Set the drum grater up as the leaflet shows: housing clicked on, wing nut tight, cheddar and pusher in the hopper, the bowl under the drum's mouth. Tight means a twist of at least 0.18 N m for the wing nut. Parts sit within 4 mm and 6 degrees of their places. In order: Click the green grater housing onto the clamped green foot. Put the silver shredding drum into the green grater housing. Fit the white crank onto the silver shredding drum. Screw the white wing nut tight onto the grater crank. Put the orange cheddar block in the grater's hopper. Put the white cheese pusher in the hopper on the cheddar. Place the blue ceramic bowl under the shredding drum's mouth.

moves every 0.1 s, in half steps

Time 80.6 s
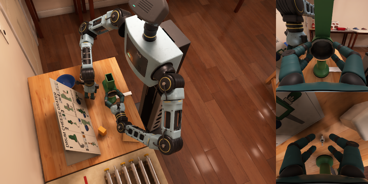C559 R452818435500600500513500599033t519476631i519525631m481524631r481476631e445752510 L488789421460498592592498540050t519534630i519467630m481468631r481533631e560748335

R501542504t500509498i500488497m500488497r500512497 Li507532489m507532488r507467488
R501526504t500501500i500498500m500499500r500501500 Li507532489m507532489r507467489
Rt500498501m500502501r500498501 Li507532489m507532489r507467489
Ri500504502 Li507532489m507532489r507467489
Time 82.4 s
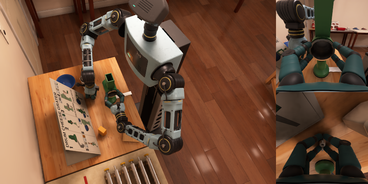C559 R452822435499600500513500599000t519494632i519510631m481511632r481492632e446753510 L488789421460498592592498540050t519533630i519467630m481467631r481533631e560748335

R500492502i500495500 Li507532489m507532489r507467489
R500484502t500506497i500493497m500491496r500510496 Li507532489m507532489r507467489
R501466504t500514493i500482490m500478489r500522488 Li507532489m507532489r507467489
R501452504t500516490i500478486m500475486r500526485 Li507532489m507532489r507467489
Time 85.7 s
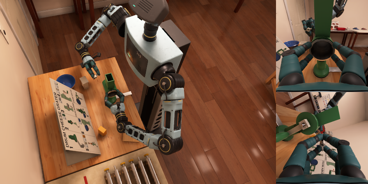C559 R462781450548504412466409477000t519497630i519507631m481509631r481494631e479746548 L488789421460498592592498540050t519534630i519467630m481468630r481533631e560748335

R574538590548530385500e628476533 Li507532489m507532489r507467489
R572548570547524400500e610482520 Li507532489m507532489r507467489
R559544544537516426500e581490507 Li507532489m507532489r507467489
R543532525525510451500e553496502 L500500502i507532489m507532489r507467489
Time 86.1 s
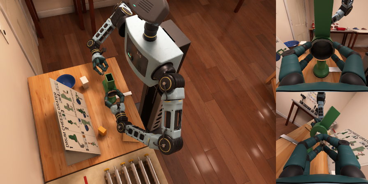C559 R471787460537503407424444468000t519497630i519507631m481509631r481494631e497743552 L488789421460498592592498540050t519533630i519467630m481468630r481533631e560748335

R527518511e530500498 Li507532489m507532489r507467489
Rt499517490i500473483m500472483r500529481 Li507532489m507532489r507467489
R507504503503500495500t499514492i500479487m500477487r500524486 Li507532489m507532489r507467489
Li507532489m507532489r507467489
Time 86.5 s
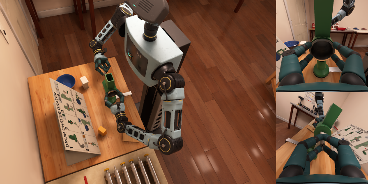C559 R473789461536504407419452467000t519497630i519507631m481509631r481494631e501743552 L488789421460498592592498540050t519533630i519467630m481468630r481533631e560748335

Li507532489m507532489r507467489
Li507532489m507532489r507467489
R502500500 Li507532489m507532489r507467489
R505500493 Li507532489m507532489r507467488
R507500484 L501500504i507532489m507532489r507467488
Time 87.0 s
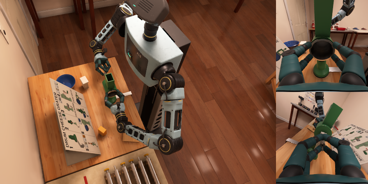C559 R473789460536504407419452467000t519497630i519507630m481509631r481494631e500743552 L488789421460498592592498540050t519533630i519467630m481468630r481533631e560748335

R510498476 Li507532489m507532489r507467489
R511498472 Li507532489m507532489r507467489
R511498473 Li507532489m507532489r507467489
R510500480 Li507532489m507532489r507467488
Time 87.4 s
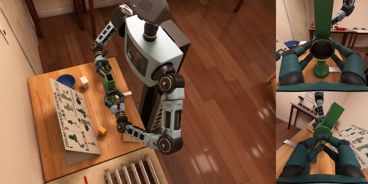C559 R474789456536504407419452467000t519497630i519507630m481509631r481494631e501744551 L488789421460497592592498540050t519533630i519467630m481468630r481533631e560748335

Li507532489m507532489r507467488
Li507532489m507532489r507467488
Li507532489m507532489r507467488
Li507532489m507532489r507467488
Li507532489m507532489r507467488
Li507532489m507532489r507467488
R500498500 Li507532489m507532489r507467488
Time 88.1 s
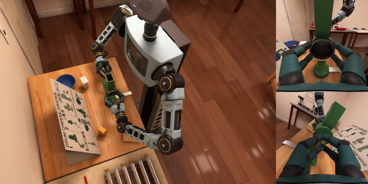C559 R475789455536504407419452467000t519497630i519507630m481509631r481494631e501745551 L488789421460497592592498540050t519533630i519467630m481468630r481533630e560748335

R502498498502500502500 Li507532489m507532489r507467488
R501498496 Li507532489m507532489r507467488
Li507532489m507532489r507467488
R502498498 Li507532489m507532489r507467488
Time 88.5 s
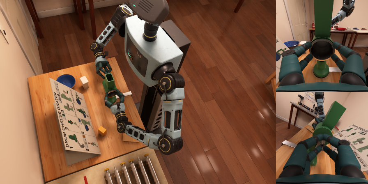C559 R475789454536505407419452466000t519497630i519507630m481509631r481494631e500745551 L488789421460497592592498540050t519533630i519467630m481468630r481533630e560748335

R502500498 Li507532489m507532489r507467488
R502500498 Li508532489m507532489r507467488
R502502498 Li508532489m507532489r507467488
R504502497 Li508532489m508532489r507467488
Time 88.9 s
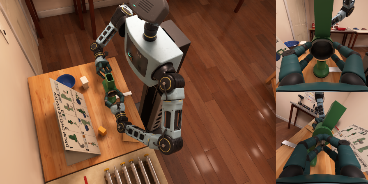C559 R475789454536505407419452466000t519497630i519507630m481509631r481494631e500745551 L488789421460497592592498540050t519533630i519467630m481468630r481533630e560748335

R504500499 Li508532489m508532489r507467488
R506498499 Li508532489m508532489r507467488
R504498499 Li508532489m508532489r508467488
Li508532489m508532489r508467488
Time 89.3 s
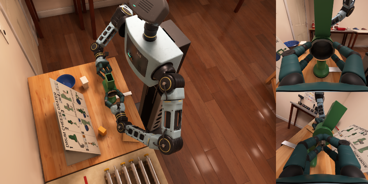C559 R476789453536505407419452466000t519497630i519507630m481509631r481494631e501745551 L488789421460497592592498540050t519533630i519467630m481468630r481533630e560748335

Li508532489m508532489r508467488
R500500500 Li508532489m508532489r508467488
Li508532489m508532489r508467488
Li508532489m508532489r508467488
Li508532489m508532489r508467488
Li508532489m508532489r508467488
Li508532489m508532489r508467488
R502500498 Li508532489m508532489r508467488
R503500495 Li508532489m508532489r508467488
R505500493 Li508532489m508532489r508467488
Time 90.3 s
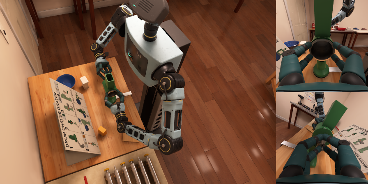C559 R476789453536505407419452466000t519497630i519507630m481509631r481494631e500745551 L488789421460497592592498540050t519533630i519467630m481468630r481533630e560748335

R505498493503498495500 L501498504497500505500i508532489m508532489r508467488
R501498496511500473500 L501500504489500527500i508532489m508532489r508467488
R499498496523500447500i500477487m500475486r500525485e461488509 L499500504477500553500i508532489m508532489r508467488
R497498496534500410500t500517490i500474484m500473483r500528482 L499500504464500590500i508532489m508532489r508467488
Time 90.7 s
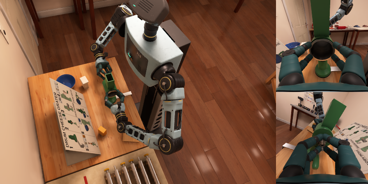C559 R476789452537506407415462464000t519497630i519507630m481509631r481494631e499745551 L489789421460497592591509540050t519533630i519467630m481468630r481533630e560748335

R497498494546500384500t500518489i500471481m500470481r500531479 L499500504453500619500i508532489m508532489r508467488
R495500495554500364500t500519488i500470480m500469480r500532478 L498500502446500636500i508532489m508532489r508467488
R495500495559500355500e443490498 L498500502441500645500i508532489m508532489r508467488
R497502494560500351500e470506491 L501500504440500649500i508532489m508532489r508467488
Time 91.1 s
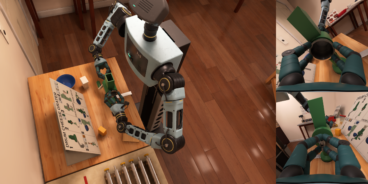C559 R474789451540504408412529463000t519498630i519507630m481509631r481494631e489742552 L489790421463496593565570530050t519533630i519467630m481468630r481533630e564751338

R497502496559500349500e490516488 L501500504441498651500i508532489m508532489r508467488
R499504496559500349500e500522488 L501500504441498651500i508532489m508532489r508467488
R499506496559500349500e504522487 L501500504441498651500i508532489m508532489r508467488
R501506496559500349500e510522488 L501498504441500651500i508532489m508532489r508467488
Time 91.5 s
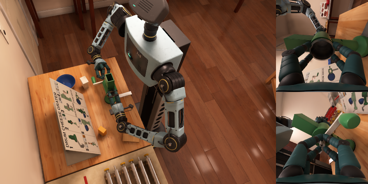C559 R473790451542499409462591482000t519498630i519507630m481509631r481494631e487745551 L489792421466496594494600503050t519533630i519467630m481468630r481533630e568755342

R502508498560500351500e516520489 L501498504440500649500i508532489m508532489r508467488
R504508497560500351500e521518490 L501498504440498649500i508532489m508532489r508467488
R506508499560500351500e523514494 L501498504441498651500i508532489m508532489r508467488
R506506499559500349500e524510496 L501498504441498651500i508532489m508532489r508467488
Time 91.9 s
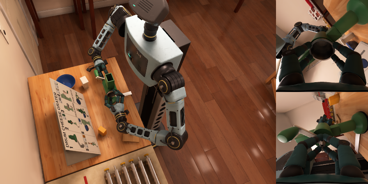C559 R473792451540496408537592512000t519498630i519507630m481509631r481494631e489747549 L488793421468499595427564476050t519533630i519467630m481468630r481533630e571758346

R508506501560500351500e522506498 L503500504440498649500i508532489m508532489r508467488
R508504501554500366500e520502500 L503500506447498634500i508532489m508532489r508467488
R508504501544500388500e522502500 L501500504456500612500i508532489m508532489r508467488
R506502499531500425500e518502501 L501498504469500577500i508532489m508532489r508467488
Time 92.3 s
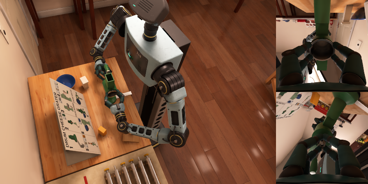C559 R475793451536494407587539531000t519498630i519507630m481509631r481494631e493748549 L486793420467502595406492468050t519533630i519467630m481468630r481533630e574761350

L501498504i508532489m508532489r508467488
R504500497509500480500 Li508532489m508532489r508467488
R504498497 Li508532489m508532489r508467488
Li508532489m508532489r508467488
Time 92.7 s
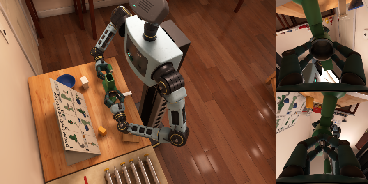C559 R475793452535495406592520533000t519498630i519507630m481509631r481494631e494748549 L486793420467503594409472469050t519533630i519467630m481468630r481533630e575762351

Li508532489m508532489r508467488
Ri500471480r500531478 Li508532489m508532489r508467488
Rt500509494i500481488m500479488r500520487 Li508532489m508532489r508467488
Rt500490500i500502498m500501497r500498497 Li508532489m508532489r508467488
Rt500477501i500518501m500516500r500481500 Li508532489m508532489r508467488
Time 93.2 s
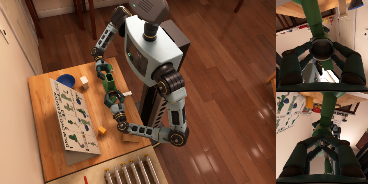C559 R475793452535495406592519533000t519497630i519507630m481509631r481494631e494748549 L486792420467503594409472469050t519533630i519467630m481468630r481533630e575762351

R502498498497500507500i500520501m500520500r500478500 L501500504501500496500i508532489m508532489r508467488
R500498500490500534500t500484501i500518502m500520501r500479501 L501500504509500474500i508532489m508532489r508467488
R498496502478500567500m500510500r500490500 L500500502522500443500i508532489m508532489r508467488
R500494502464500604500m500502500r500497500 L500500502538500408500i508532489m508532489r508467488
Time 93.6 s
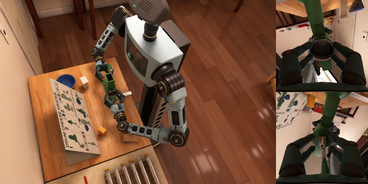C559 R475793451535496407589532532035t519474631i519526631m481528631r481472631e495749549 L486793420467503594407482468050t519533630i519467630m481468630r481533630e575761351

R500492502455500630500r500501500 L498498502548500377500i508532489m508532489r508467488
R502494502450502648500 L498500502557500359500i508532489m508532489r508467488
R503496504447504654500 L498500502560500351500i508532489m508532489r508467488
R503498504444504657500 L500500502561500346500i508532489m508532489r508467488
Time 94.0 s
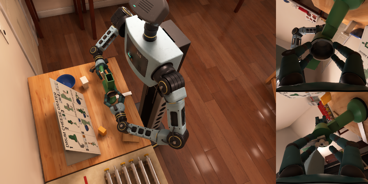C559 R475792451537499407553583520037t519473631i519527631m481527631r481473631e503752546 L487793420468500595414542470050t519533630i519467630m481467630r481533630e572759347

R503498504439502656500 L498500502563500344500i508532489m508532489r508467488
R500500502439500656500 L500500502563502344500i508532489m508532489r508467488
R500500502439500654500 L500500502563500346500i508532489m508532489r508467488
R500500502439500654500 L498500502561500346500i508532489m508532489r508467488
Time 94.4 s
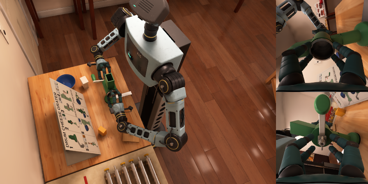C559 R474791451536500407465593487038t519473631i519527631m481527631r481473631e512756540 L489792421466496594484599498050t519533630i519467630m481468630r481533630e568755342

R500500502437500654500 L501500504561500346500i508532489m508532489r508467488
R500500502437500654500 L501500504561500346500i508532489m508532489r508467488
R500500500439500652500 L501500504561500348500i508532489m508532489r508467488
R500500500445500640500 L498500502554500364500i508532489m508532489r508467488
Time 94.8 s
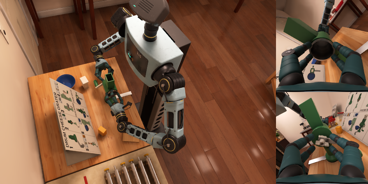C559 R475790451536499407411531466038t519473631i519527631m481527631r481473631e518759534 L490791421462495592559576528050t519533630i519467630m481468630r481533630e565752338

R500500502452500623500 L498500502546500386500i508532489m508532489r508467488
R502500502467500585500 L500500502531500423500i508532489m508532489r508467488
R500500502481498550500 L501500504516500456500i508532489m508532489r508467488
Li508532489m508532489r508467488
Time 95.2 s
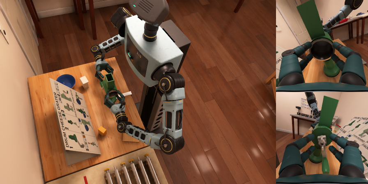C559 R475790451536500407410474465038t519473631i519527631m481527631r481473631e520761530 L489790421460497592587531539050t519533630i519467630m481468630r481533630e562750336

Li508532489m508532489r508467488
R500500502498500502500 Li508532489m508532489r508467488
R502500502 Li508532489m508532489r508467488
Li508532489m508532489r508467488
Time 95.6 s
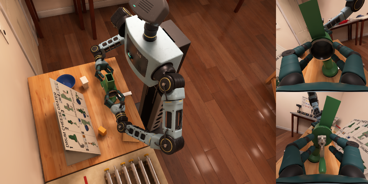C559 R475790451536500407411470465038t519473631i519527631m481527631r481473631e520761529 L489789421460497592588528539050t519533630i519467630m481468630r481533630e562749336

Li508532489m508532489r508467488
R500500502500500498500 Li508532489m508532489r508467488
R499498504501500494500 Li508532489m508532489r508467488
R497498507504500491500 Li508532489m508532489r508467488
R497498507504500491500 Li508532489m508532489r508467488
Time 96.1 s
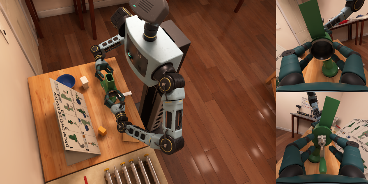C559 R475790451536499407410473465038t519473631i519527631m481527631r481473631e520761530 L489789421460497592588529539050t519533630i519467630m481468630r481533630e562749336

Li508532489m508532489r508467488
R501500504 Li508532489m508532489r508467488
Li508532489m508532489r508467488
Li508532489m508532489r508467488
Li508532489m508532489r508467488
Rt500504500i500495500m500496500r500505500 Li508532489m508532489r508467488
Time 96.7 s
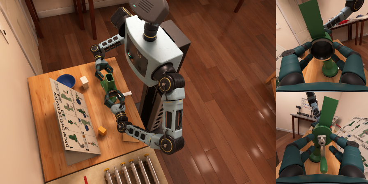C559 R475790452536500407410475465038t519473631i519527631m481527631r481473631e520761530 L489789421460497592588529539050t519533630i519467630m481468630r481533630e562749336

Li508532489m508532489r508467488
Rt500504500i500495500 Li508532489m508532489r508467488
Rt500504500i500495500m500496500r500505500 Li508532489m508532489r508467488
Rt500504500i500495500m500496500r500505500 Li508532489m508532489r508467488
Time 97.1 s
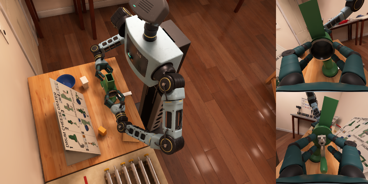C559 R475790452536500407410475465026t519478631i519521631m481522631r481479631e520761530 L489789421460497592588529539050t519533630i519467630m481468630r481533630e562749336

Rt500504500i500495500 Li508532489m508532489r508467488
Rt500504500i500495500m500496500r500505500 Li508532489m508532489r508467488
Rt500504500i500495500r500505500 Li508532489m508532489r508467488
Rt500504500i500495500m500496500 Li508532489m508532489r508467488
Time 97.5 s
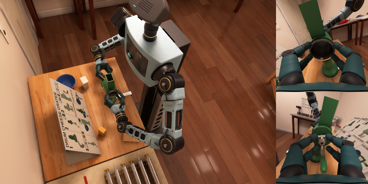C559 R475790452536500407410475465016t519483631i519515631m481518630r481484631e520761530 L489789421460497592588529539050t519533630i519467630m481468630r481533630e562749336

Rt500504500i500495500r500505500 Li508532489m508532489r508467488
Rt500504500i500495500m500496500r500505500 Li508532489m508532489r508467488
Rt500504500i500495500m500496501 Li508532489m508532489r508467488
Rt500504500i500495500r500505500 Li508532489m508532489r508467488
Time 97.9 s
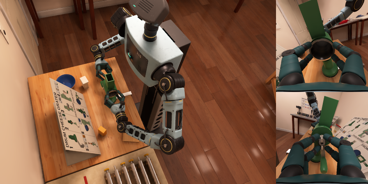C559 R475790452536500407410475465006t519488631i519510631m481514631r481489631e520761530 L489789421460497592588529539050t519533630i519467630m481468630r481533630e562749336

Rt500504500i500495500m500496500r500505500 Li508532489m508532489r508467488
Rt500504500i500497500m500495500r500505500 Li508532489m508532489r508467488
Rt500504501i500500499m500495500r500499500 Li508532489m508532489r508467488
R500500502501500496500t500499500i500500499m500495500 L500500502499500504500i508532489m508532489r508467488
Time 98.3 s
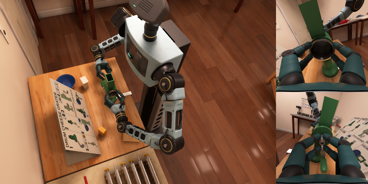C559 R475790452536500407410476465002t519491632i519509632m481510631r481491632e520761530 L489789421460497592587529539050t519533630i519467630m481468630r481533630e562749336

R500500500508500478500t500501500i500497499m500499500r500503499 L498500502491500526500i508532489m508532489r508467488
R500500500518500454500t500509495i500484493m500488494r500515493 L498500502478500555500i508532489m508532489r508467488
R502500500529500425500t500518491i500474486m500477487r500527486 L498500502464500590500i508532489m508532489r508467488
R502500502539500403500t500523486i500468479m500469479r500531479 L500500502453500619500i508532489m508532489r508467488
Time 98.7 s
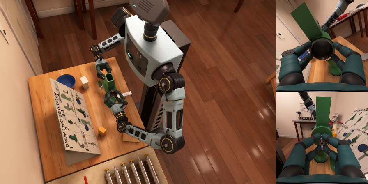C559 R475790452536500407407501464000t519491631i519506631m481509631r481494630e519761531 L489790421462496592575556534050t519533630i519467630m481468630r481533630e563750337

R500500502544500388500r500530481 L498500502444500636500i508532489m508532489r508467488
R500500502547500379500t499521488i500470480r500529481 L498500502441500645500i508532489m508532489r508467488
R500500502548500377500e470478536 L498500502440500649500i508532489m508532489r508467488
R500500502550502377500 L501500504440500649500i508532489m508532489r508467488
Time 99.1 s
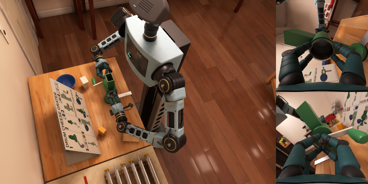C559 R474791451536500407428563472000t520491630i519506631m481506629r481496630e516758536 L489792421465495594513599510050t519533630i519467630m481468630r481533630e566754340

R498500502550502377500m500474483r500528481 L500500502441498651500i508532489m508532489r508467488
R498500502550502375500 L498498502440498649500i508532489m508532489r508467488
R498500502548500375500 L498498502441498651500i508532489m508532489r508467488
R498500502548500375500 L498498502440500649500i508532489m508532489r508467488
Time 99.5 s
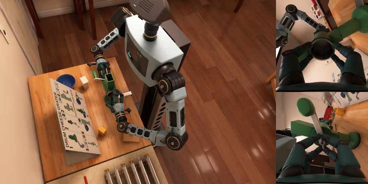C559 R474791451536500407482598493000t520491631i519505630m481507630r481496630e511755541 L488793421468498595440577481050t519533630i519467630m481468630r481533630e570757344

R498500502550500377500 L499500504440500649500i508532489m508532489r508467488
R498500502550500377500i500472481m500472481 L501498504440500649500i508532489m509532489r508467488
R498502502550500377500 L501500504441500651500i508532489m509532489r508467488
R498502500550500375500 L501500504441500651500i508532489m509532489r508467488e517518527
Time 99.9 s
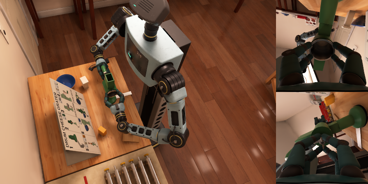C559 R475791452536500407545587518000t520491631i519506630m481507630r481497630e504751546 L486793420468502595406504468050t519533630i519467630m481468630r481533630e573760349

R498502500550500375500 L499500504441500651500i508532489m509532489r508467488
R498502500550500375500 L499500504441500651500i508532489m509532489r508467488
R498504500550500377500e441468523 L501500504441500651500i508532489m509532489r508467488
R498504502549500379500 L501500504442500647500i509532489m509532489r508467488
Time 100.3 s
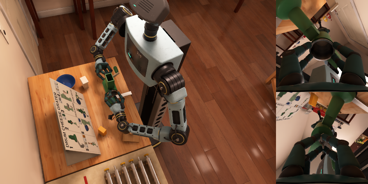C559 R475791452537500407587535534000t519491631i519506630m481507630r481497630e497747550 L485791420465504594434428479050t519533630i519467630m481468630r481533630e576763353

R498504502545500392500 L501500504447500632500i509532489m509532489r508467488
R500504502538500408500 L501500504456500612500i509532489m509532489r508467488
R500504502527500438500 L501500504469500577500i509532489m509532489r508467488
Li509532489m509532489r508467488
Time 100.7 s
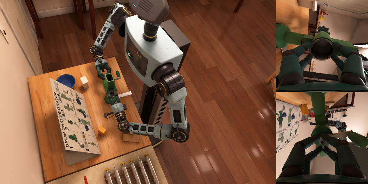C559 R476791452537500407592486536000t519491631i519506630m481507630r481497630e489743552 L485790420462505592484401498050t519533630i519467630m481468630r481533630e578765358

Li509532489m509532489r508467488
Li509532489m509532489r508467488
Li509532489m509532489r508467488
R503504504500500500500 Li509532489m509532489r508467488
Rt499517491i500478487m500478486r500521486 Li509532489m509532489r509467488
Rt500506497i500492496m500492496r500508496 Li509532489m509532489r509467488
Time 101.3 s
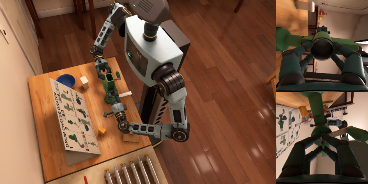C559 R476791452537500407591481536000t519491631i519506630m481507630r481497630e488742552 L485790420462504592489401500050t519533630i519467630m481468630r481533630e578765358

Rt500499500i500501500m500501500r500499500 Li509532489m509532489r509467488
Rt500497500i500503500m500503500r500497500 Li509532489m509532489r509467488
R503504504498500509500t500496500i500505500m500505500r500495500 L501500504503500495500i509532489m509532489r509467488
R502504502488500533500t500484499i500520499m500518500r500481500 L501500504511500473500i509532489m509532489r509467488
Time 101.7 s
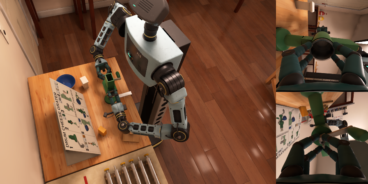C559 R476791452537500407591482536006t519486631i519508631m481510630r481494630e488742552 L485790420462504592489401500050t519533630i519467630m481468630r481533630e578765358

R502504502475500562500t499481499i500519500m500522500r500480501 L501500504522500445500i509532489m509532489r509467488
R502502502461500599500t499483499m500522500r500483501 L501498504536500410500i509532489m509532489r509467488
R502500500450500625500t500496500m500509500 L501498504547500381500i509532489m509532489r509467488
R502500500443500643500t500503500m500500501 L498498502554502362500i509532489m509532489r509467488
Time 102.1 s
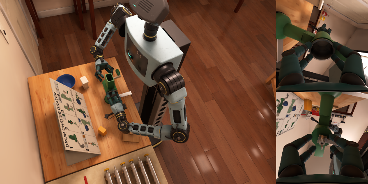C559 R476792452537501407590525536042t518468630i519526631m481532630r481475631e494746551 L485791420463505593455412486050t519533630i519467630m481468630r481533630e577764356

R502500500440500649500m500496500r500498500 L498500502558502353500i509532489m509532489r509467488
R502500500439500654500m500496500 L498500502560500351500i509532489m509532489r509467488
R502500500439500654500 L500500502559500349500i509532489m509532489r509467488
R502500500439500654500 L501498504559500349500i509532489m509532489r509467488
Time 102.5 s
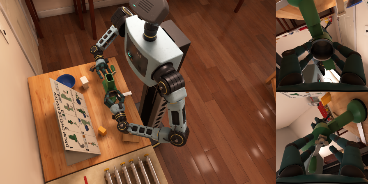C559 R475792451536500407550584520039t519472631i519527631m481528631r481473631e504751546 L486792420466503594411465470050t519533630i519467630m481468630r481533630e574761351

R502502500439500654500 L500498502559500349500i509532489m509532489r509467488
R500502500439500654500 L498500502560500351500i509532489m509532489r509467488
R500500502437500654500 L498500502560500351500i509532489m509532489r509467488
R500500502437500654500 L498502502560500351500i509532489m509532489r509467488
